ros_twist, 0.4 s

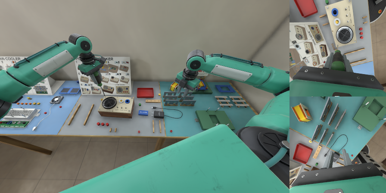R 424 -373 188, 0 0 -100, -94 -34 0, 30. L 660 80 232, -1 -1 -100, -65 76 0, 29. Base. Head -20 49. Camera 129 -29 611, 62 -23 -75, -34 -94 0

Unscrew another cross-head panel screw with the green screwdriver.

right_twist: {linear: {x: 0.000, y: 0.000, z: 0.000}, angular: {x: 0.00, y: 0.00, z: 0.00}}
right_gripper: {position: 0.030}
left_twist: {linear: {x: -0.001, y: 0.008, z: -0.005}, angular: {x: 0.01, y: 0.02, z: -2.06}}
left_gripper: {position: 0.000}
cmd_vel: {linear: {x: 0.000, y: 0.000}, angular: {z: 0.000}}
head: {pan: 0.00, tilt: 0.00}
